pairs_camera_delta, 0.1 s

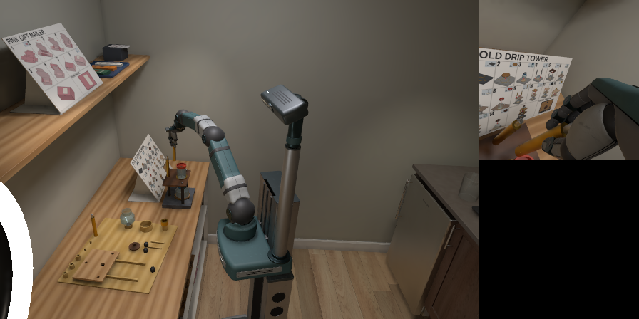R -371 -84 1999, -5 88 47, -50 -42 76, 9, tips 15 34 124, 23 58 125, 6 59 125. Base. Camera 1252, 4 -88 -47

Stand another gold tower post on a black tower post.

position x=+31 y=-27 z=+39 rotation rx=-0.2 ry=+3.3 rz=+1.7 grip=-9 thumb thumb_x=+0 thumb_y=+16 thumb_z=-6 index index_x=-1 index_y=-7 index_z=-3 middle middle_x=+0 middle_y=-10 middle_z=-5
